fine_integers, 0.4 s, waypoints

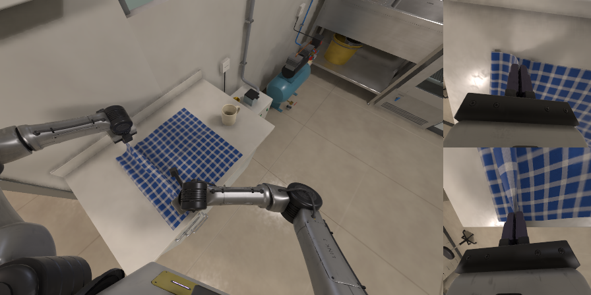R 235 183 103, -9 41 -91, 88 -39 -27, 2. L 396 548 104, -10 41 -91, 88 -40 -27, 3. Base. Head 18 64. Camera 218 20 696, 41 14 -90, 31 -95 0
23474,18279,10290,-23193,-14266,-2009,246,39583,54819,10413,-23200,-14206,-1907,254,0,0,0,3156,11183

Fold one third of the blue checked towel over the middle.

28872,15862,6558,-22141,-13098,-458,0,45048,52414,6640,-22152,-13098,-564,12,26,-9,-2,3142,11181
